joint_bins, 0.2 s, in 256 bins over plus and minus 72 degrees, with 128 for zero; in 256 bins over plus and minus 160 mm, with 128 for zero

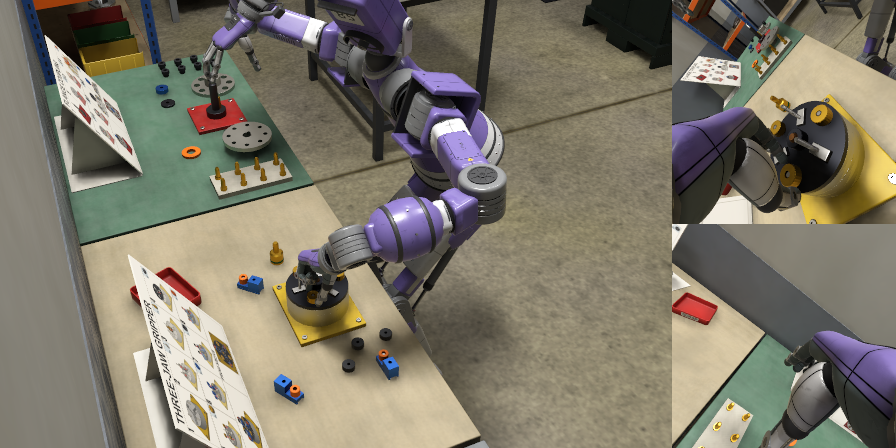R joints 132 48 -51 125 -94 115 -110, 422 -156 331, 0 0 -100, 100 0 0, 96, tips 15 -12 123, 21 106 124, 4 106 125, -13 107 122. L joints 139 83 -112 88 130 -72 -97, 469 400 96, 25 1 -97, -1 100 0, 19, tips 15 -23 124, 15 -71 126, 6 -44 74, -10 -41 66. Torso joints 357. Base. Camera 888 1447 1211, -32 -70 -64, -90 43 -2

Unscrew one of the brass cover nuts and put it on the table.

128 128 128 128 128 128 128 255 128 128 128 128 128 128 128 128 128 128 128 128 124 112 126 106 136 101 88 52 128 128 128 128 128 128 128 128 128 128 128 128 128 128 128 128
